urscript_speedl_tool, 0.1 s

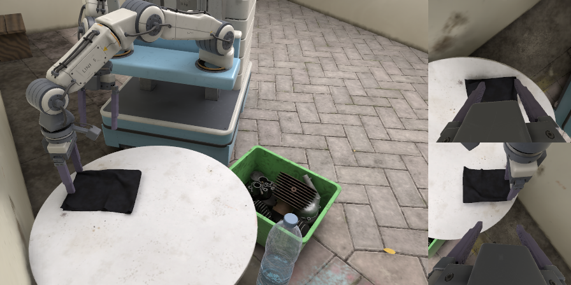R -299 533 734, -5 93 -37, -99 0 13, 78. L -339 614 601, 1 100 0, -6 0 100, 66. Camera 960, 3 62 78, 100 -4 0

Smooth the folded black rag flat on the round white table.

speedl(in_tool([0.000, 0.000, 0.000, 0.00, 0.00, 0.00]), a=5) # right
rq_move(7) # right
speedl(in_tool([-0.002, -0.015, 0.021, 0.00, 0.00, 0.00]), a=5) # left
rq_move(43) # left
